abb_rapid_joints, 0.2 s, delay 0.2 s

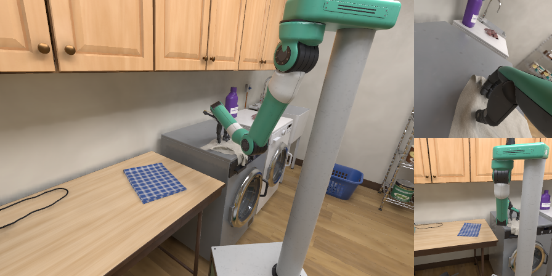R joints 72 14 95 -33 -91 62, 161 -577 870, 1 -2 -100, -75 -66 0, 42, tips 20 26 153, 30 89 154, 6 88 154. Camera 517 780 1393, -17 -92 -35, -99 15 8
MoveAbsJ [71.6,14.2,94.7,-33.2,-91.5,61.6], vmax, fine, tool0;
g_MoveTo 42.2;
Set_thumb [20.3,25.8,153.0];
Set_index [29.6,88.6,154.0];
Set_middle [5.7,88.3,154.0];

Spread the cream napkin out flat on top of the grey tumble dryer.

MoveAbsJ [73.7,20.7,84.6,-32.4,-86.0,61.0], vmax, fine, tool0;
g_MoveTo 41.3;
Set_thumb [21.5,27.5,153.1];
Set_index [29.6,88.4,154.1];
Set_middle [5.6,88.6,153.9];
